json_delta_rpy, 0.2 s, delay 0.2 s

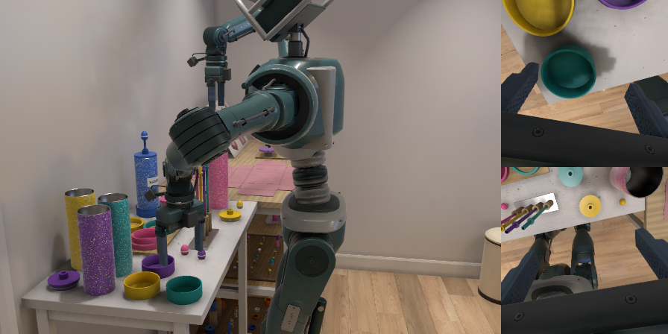R 290 -199 389, 0 0 -100, 0 -100 0, 110. L 267 281 97, 0 1 -100, -52 -85 -1, 100. Base. Camera -74 1303 587, 16 -95 -25, -99 -17 0

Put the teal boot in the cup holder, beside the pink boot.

{"left": {"position": {"x": -2.4, "y": 2.4, "z": -6.9}, "rotation": {"roll": 0.3, "pitch": 0.1, "yaw": 0.1}}}
